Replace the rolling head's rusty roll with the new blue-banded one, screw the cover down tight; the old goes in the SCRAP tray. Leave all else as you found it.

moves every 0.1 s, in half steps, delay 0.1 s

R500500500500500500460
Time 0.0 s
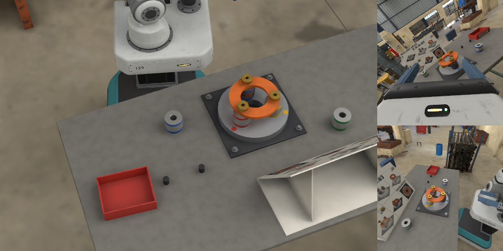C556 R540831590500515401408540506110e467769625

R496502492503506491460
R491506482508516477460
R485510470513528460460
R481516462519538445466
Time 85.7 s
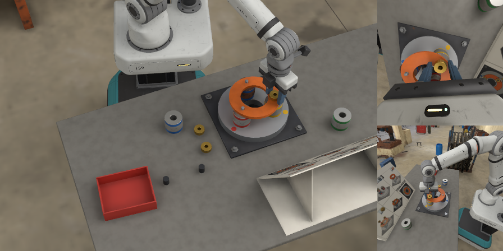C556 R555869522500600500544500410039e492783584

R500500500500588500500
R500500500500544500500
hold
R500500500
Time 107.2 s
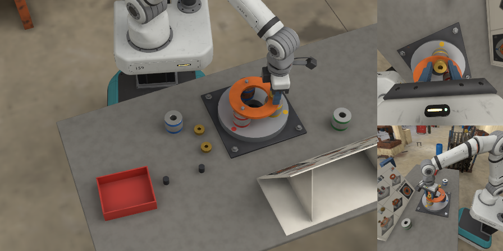C556 R555868522500600500506500400038e492783584

R500500500
R500500500498500499461
R500500500
hold
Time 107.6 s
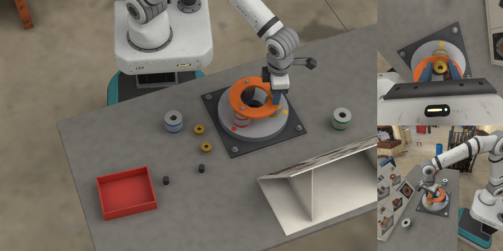C556 R555868522500600500506500400034e492783584

hold
hold
hold
R499500502502492501500
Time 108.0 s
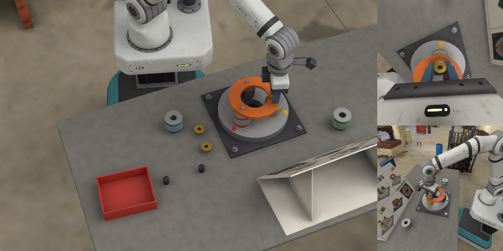C556 R555868522500600500506500400030e492783584

R499500502502452501500
R499500502500410500500
R499500502500392500500
R499500502499388502500
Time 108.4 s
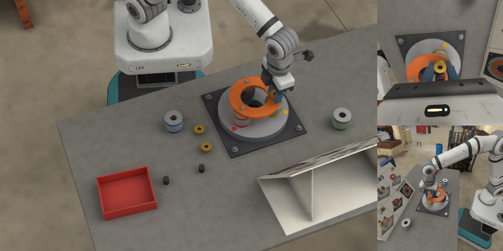C556 R555868522500600500565500424030e492783584

R499500502499388502500
R499500502499388502500
R499500502501388503500
R499500502501388503500
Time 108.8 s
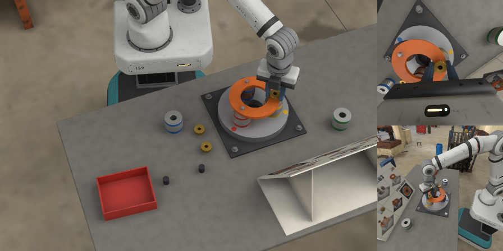C556 R555868522500600500599500487030e492783584

R499500502499386502500
R499500502499386502500
R499500502499388502500
R499500502499388502500
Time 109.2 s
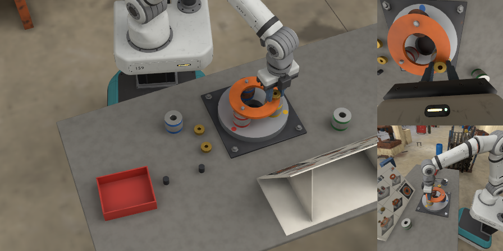C556 R555868522501600500569500572030e492783584

R499500502499388502500
R499500502499388502500
R499500502499388502500
R499500502499386502500
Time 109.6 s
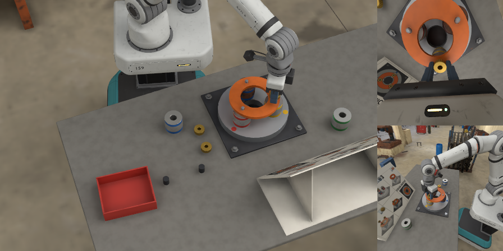C556 R555868522501600501503499600030e492783584

R499500502497386501500
R499500502497388501500
R499500502497388501500
R499500502500388500500
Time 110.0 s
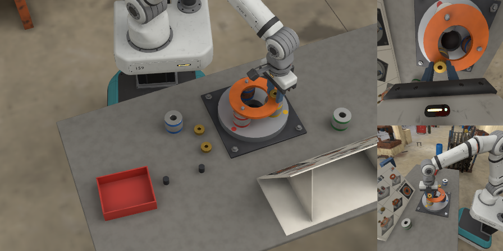C556 R555868522500600500428500569030e492783584

R499500502500388500500
R499500502500388500500
R499500502500386500500
R499498502500394500500
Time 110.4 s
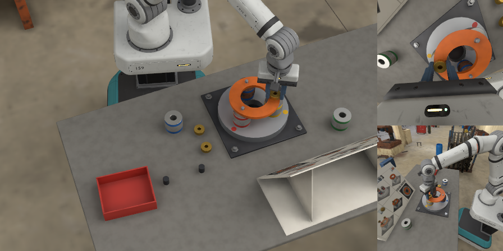C556 R555868522500600500400500492030e492783584

R500494500500434500500
R500490500500476500500
hold
hold
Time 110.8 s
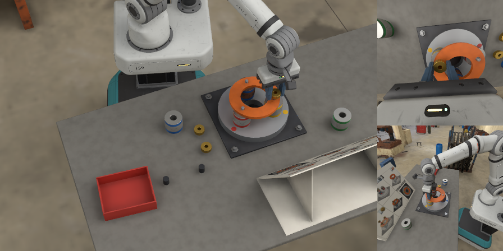C556 R555867522500600500407500463030e492783584

hold
R496476501500502500500
R485456501500504500500
R453458503500514500500
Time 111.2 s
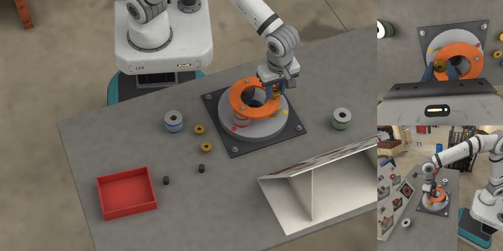C556 R554862522500600500406500465030e490781586

R421476503500524500500
R404490503500530500500
R399496504499530502500
R398498503499530502500
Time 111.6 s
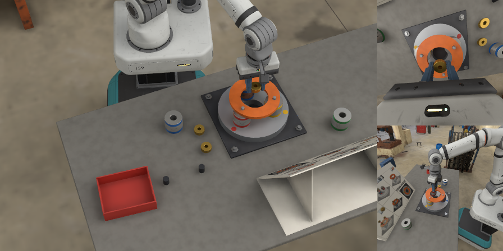C556 R535859522500600500401500484030e479776592

R397498505500530500500
R397498505500530500500
R398500503501530503500
R400510502501530503500
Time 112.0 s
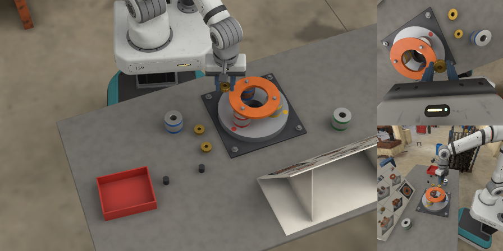C556 R513859523501600500400501507030e468772599

R406524504499528502500
R423548504499524502500
R444572502500518500500
R468588500500510500500
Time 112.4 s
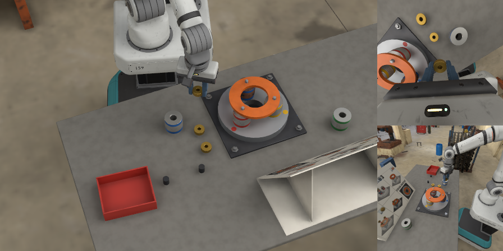C556 R496870523500600500403500525030e464771600

R485592501
R495588503
R499578502
R500558500
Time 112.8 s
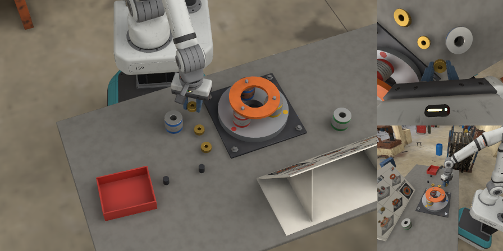C556 R494889523500600500403500526030e467773591

R502536501
R500516500
R500504500
hold
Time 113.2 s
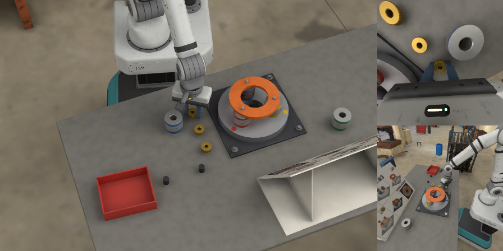C556 R494893523500600500403500526030e468774589

hold
R500502500500500500524
hold
hold
hold
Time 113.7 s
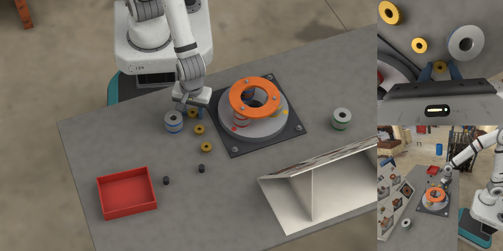C556 R494894523500600500403500526050e468775588

hold
hold
R500488500
R500470500
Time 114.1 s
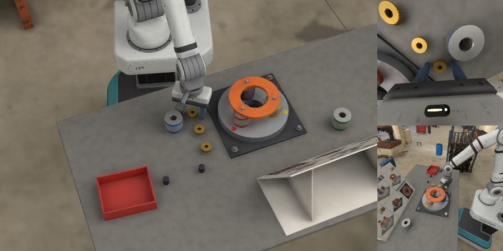C556 R494893523500600500403500526054e468774589

R500444500
R500420500
R506408500
R515404501
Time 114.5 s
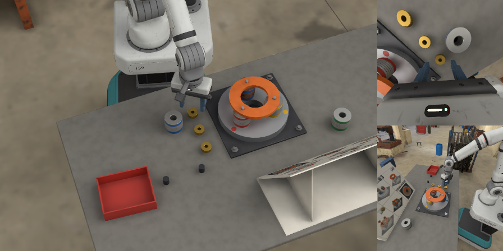C556 R495877523500600500403500526054e465772597

R533412503500496500500
R557426507500494500500
R578450507502492501500
R592474508502490501500
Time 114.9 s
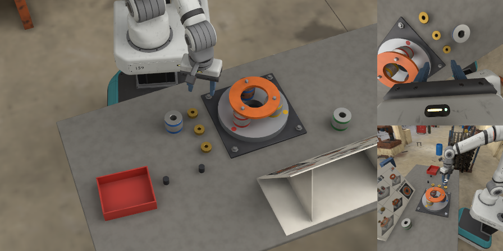C556 R506861525500600500403500522054e465771602

R597492507500490500500
R592506508500490500500
R571520507
R539532503501496498500
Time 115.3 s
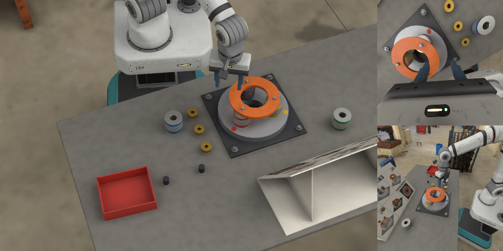C556 R525862527499600500401499516054e473773597

R513528500
R502514501
R500504500
hold
